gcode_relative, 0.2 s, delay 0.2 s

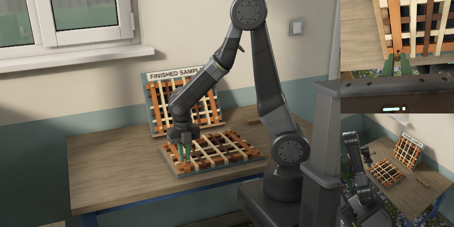R 281 279 866, 0 -1 -100, 0 -100 1, 13. Base. Camera -788 621 1481, 90 -25 -36, -29 -95 -6

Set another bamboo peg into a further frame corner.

G91 G1 X0.6 Y0.0 Z-0.6 A0.0 B0.0 C0.0 S0.0
